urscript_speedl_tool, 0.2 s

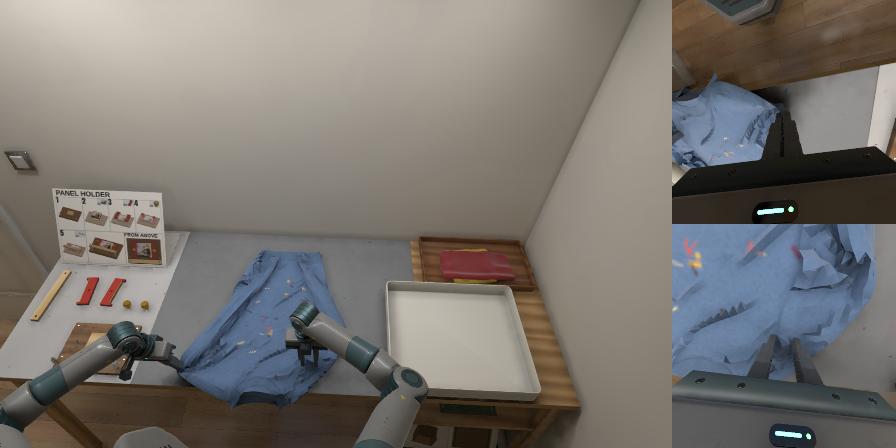R -66 1330 701, 2 100 0, 100 -2 -5, 32. L -483 1303 674, 29 94 19, -95 26 16, 2. Base. Camera 1349, 1 70 71, 100 -2 0

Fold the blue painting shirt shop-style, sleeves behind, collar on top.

speedl(in_tool([0.001, 0.022, -0.006, 0.02, 0.02, 0.00]), a=5) # right
rq_move(224) # right
speedl(in_tool([0.000, 0.000, 0.000, 0.00, 0.00, 0.00]), a=5) # left
rq_move(253) # left
set_base([0.000, 0.000, 0.00])
